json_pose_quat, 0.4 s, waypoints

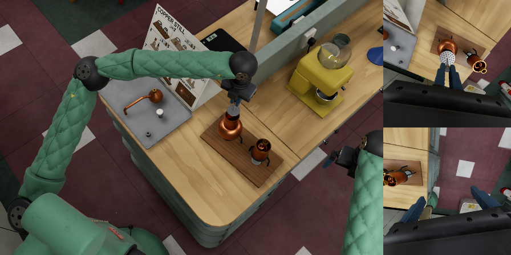R 639 -651 341, 0 0 -100, 0 -100 0, 110. L 735 -237 315, 0 0 -100, -11 -99 0, 11. Camera 148 -387 1291, 39 22 -90, 47 -88 -1
{"right": {"position": [0.639, -0.651, 0.341], "rotation": [0.000, -1.000, 0.000, 0.001], "gripper": 0.110}, "left": {"position": [0.735, -0.237, 0.315], "rotation": [0.001, -0.998, 0.055, -0.002], "gripper": 0.011}}

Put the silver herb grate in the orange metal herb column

{"right": {"rotation": [0.000, -1.000, 0.000, 0.000]}, "left": {"position": [0.726, -0.236, 0.292], "rotation": [-0.004, -0.997, 0.055, -0.054], "gripper": 0.000}}
